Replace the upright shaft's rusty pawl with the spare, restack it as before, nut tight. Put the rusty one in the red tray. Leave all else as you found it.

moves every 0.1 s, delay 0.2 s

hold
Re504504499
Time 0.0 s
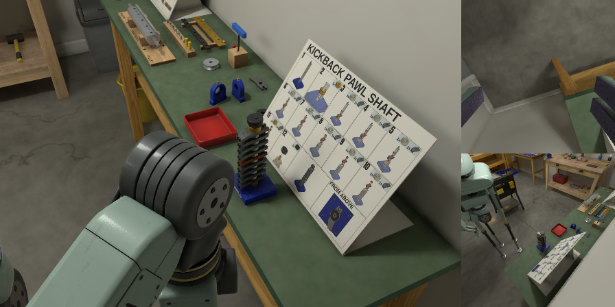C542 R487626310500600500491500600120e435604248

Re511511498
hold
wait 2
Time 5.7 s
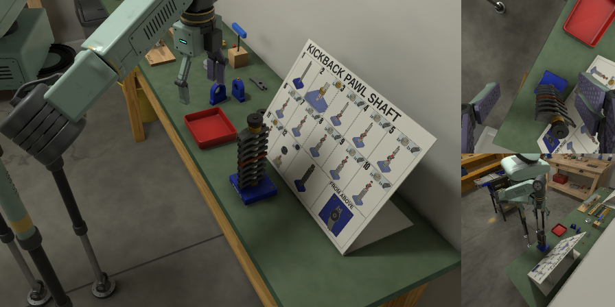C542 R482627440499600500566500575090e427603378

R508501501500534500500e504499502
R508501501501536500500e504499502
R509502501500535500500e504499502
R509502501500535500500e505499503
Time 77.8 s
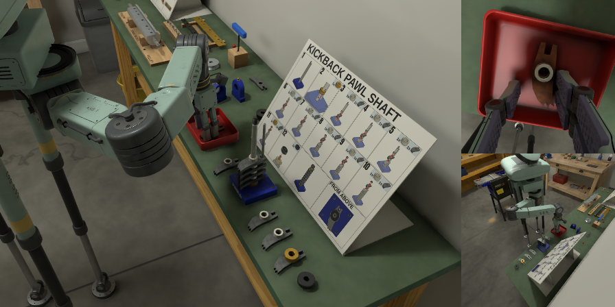C542 R479687482507600505560500420043e459621390

R512495505497500504500
R507497503
hold
R500500500500500500500
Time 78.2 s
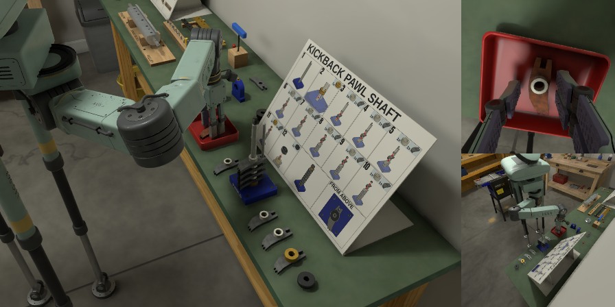C542 R484685484501600501560500420043e464620395

R500500500500500500473
hold
hold
hold
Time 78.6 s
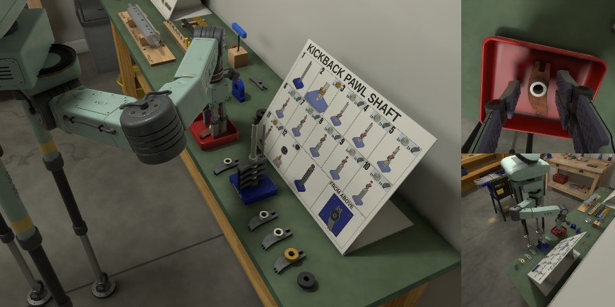C542 R485685484500600500560500420043e464619396

hold
hold
hold
hold
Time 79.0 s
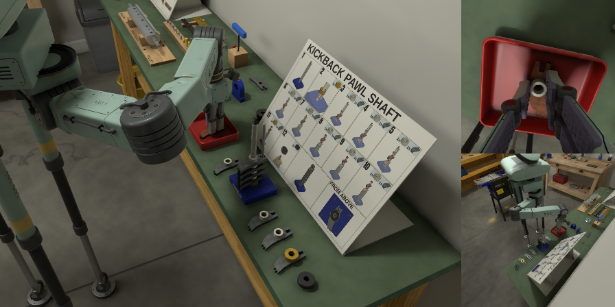C542 R485685484500600500560500420018e464619396

R500489500
R500477500
R501464500
R502457503500501500500
R507461511500508500500
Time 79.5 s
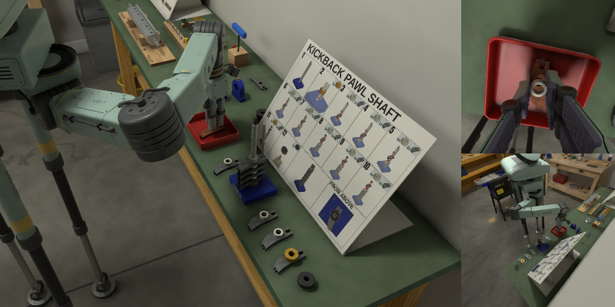C542 R485680484500600500560500420018e463617396

R512472520500516501500e515492523
R518484530500525501500e524499531
R523494537500532500500e525497538
R525499541500535500500e526502541
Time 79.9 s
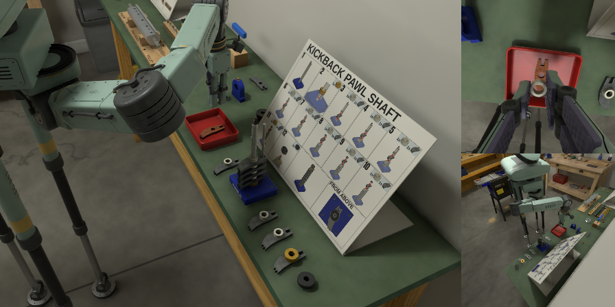C542 R488664489500600500550500413018e465610401

R525500542500535500500e523501543
R525501542500535500500e517495543
R526500542500535499500e516500543
R526500543500536499500e517507545
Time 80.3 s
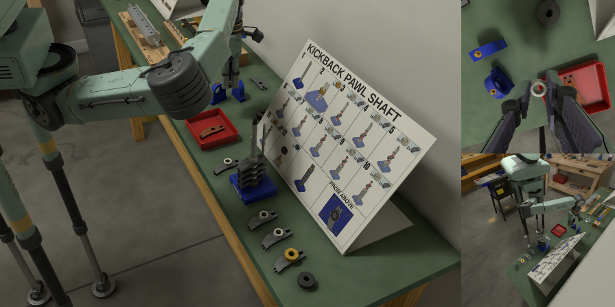C542 R498662506499600500502500400018e476610419

R526502542500535499500e513505545
R526501543500536499500
R526501542500536499500
R524505538501536499500
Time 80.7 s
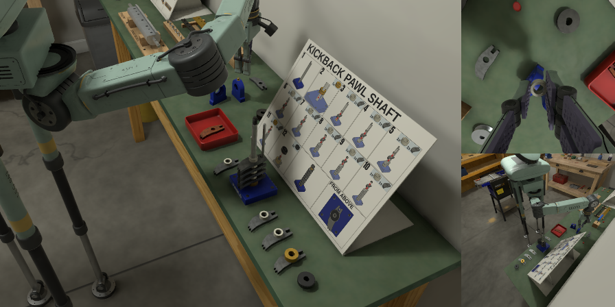C542 R509662524499600500452499412018e482611438

R520513533501533499500
R514526523500520499500
R509536514500507499500
R505535506
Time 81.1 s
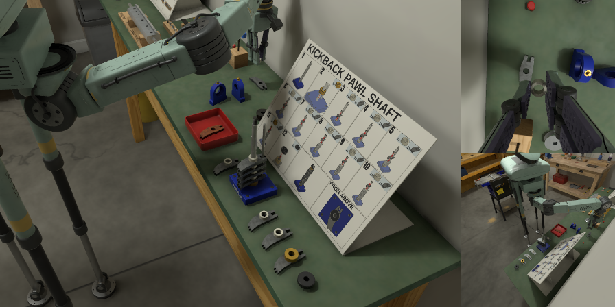C542 R518665540499600500415499447018e483612457

R501525501501500499500
R500514500
hold
R500500500
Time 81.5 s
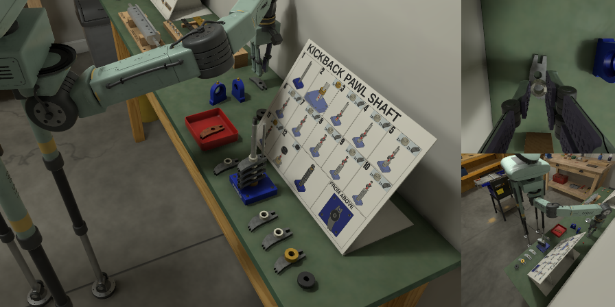C542 R521678544500600500412500453018e485618461

hold
hold
hold
R501506500
R501512500
